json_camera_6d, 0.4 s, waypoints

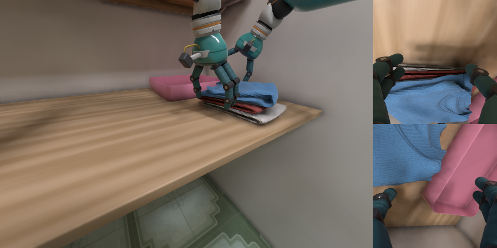R 167 -196 513, -43 61 66, -81 -59 2, 119, tips 0 -68 145, 12 67 147, -12 67 147. L 73 -75 356, 21 78 60, -64 -35 68, 93, tips 0 56 146, 12 -55 147, -12 -55 147. Base. Head 2 28. Camera 954, 0 -88 -47
{"right": {"position": [0.167, -0.196, 0.513], "rotation": [-0.403, 0.526, -0.749, -0.808, -0.589, 0.021], "gripper": 0.119, "thumb": [0.000, -0.068, 0.145], "index": [0.012, 0.067, 0.147], "middle": [-0.012, 0.067, 0.147]}, "left": {"position": [0.073, -0.075, 0.356], "rotation": [-0.740, 0.523, -0.424, -0.640, -0.352, 0.683], "gripper": 0.093, "thumb": [0.000, 0.056, 0.146], "index": [0.012, -0.055, 0.147], "middle": [-0.012, -0.055, 0.147]}, "base": [0.000, 0.000, 0.000], "head": [0.034, 0.489]}

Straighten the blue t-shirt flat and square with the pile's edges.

{"right": {"position": [0.166, -0.183, 0.518], "rotation": [-0.404, 0.527, -0.748, -0.808, -0.589, 0.021], "gripper": 0.118, "thumb": [0.000, -0.068, 0.145], "index": [0.012, 0.067, 0.146], "middle": [-0.012, 0.067, 0.146]}, "left": {"position": [0.075, -0.065, 0.364], "rotation": [-0.739, 0.524, -0.423, -0.640, -0.353, 0.683], "gripper": 0.094, "thumb": [0.000, 0.056, 0.146], "index": [0.012, -0.055, 0.147], "middle": [-0.012, -0.055, 0.147]}, "base": [0.000, 0.000, 0.000], "head": [0.033, 0.489]}
